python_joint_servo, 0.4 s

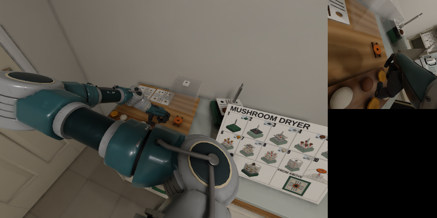R joints 102 -5 123 110 -141 -44 68, 264 -462 76, -16 19 -97, -77 -64 0, 30, tips 16 16 107, 16 78 107, 6 44 74, -10 40 66, -21 39 60. Torso joints 739. Base. Head -68 45. Camera 84 -79 613, 26 -65 -71, -93 -37 0
arm.servo_j([1.775, -0.082, 2.148, 1.914, -2.463, -0.770, 1.184])
arm.gripper.move(0.030)
arm.move_thumb(0.016, 0.016, 0.107)
arm.move_index(0.016, 0.078, 0.107)
arm.move_middle(0.006, 0.044, 0.074)
arm.move_ring(-0.010, 0.040, 0.066)
arm.move_little(-0.021, 0.039, 0.060)
torso.move(0.739)
base.move(0.000, 0.000, 0.000)
head.move(-1.186, 0.785)

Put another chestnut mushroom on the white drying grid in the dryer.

arm.servo_j([1.829, -0.097, 2.246, 1.880, -2.600, -0.733, 1.310])
arm.move_thumb(0.016, 0.015, 0.107)
arm.move_ring(-0.010, 0.041, 0.066)
arm.move_little(-0.021, 0.039, 0.059)
